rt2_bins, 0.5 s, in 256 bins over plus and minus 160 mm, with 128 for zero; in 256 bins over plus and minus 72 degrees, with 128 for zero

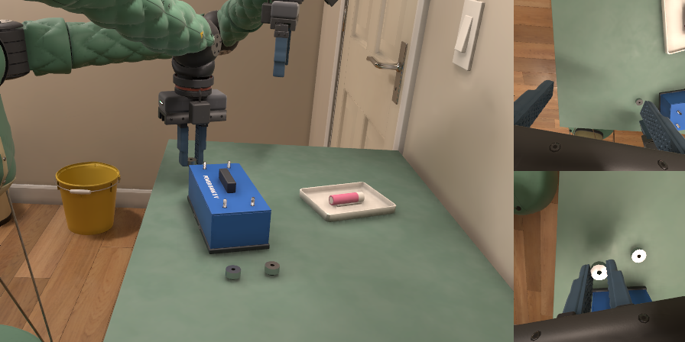R 611 -68 56, 0 0 -100, 85 53 0, 18. L 751 96 208, 0 0 -100, 0 -100 0, 110. Camera 811 -984 416, -8 92 -38, 99 11 7

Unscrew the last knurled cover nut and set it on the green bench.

0 128 129 109 128 128 93 233 128 128 128 128 128 128 0
